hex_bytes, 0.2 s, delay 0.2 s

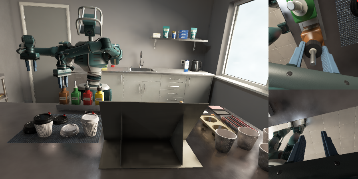R -739 205 1136, 0 100 0, -100 0 -7, 36. L -486 298 1065, 0 100 0, -44 0 -90, 36. Base. Camera 467, 1 27 96, 100 -5 0

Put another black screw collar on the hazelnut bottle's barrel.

800800800800800800ACE7FC7FC8008027FCCE7FF8800800800
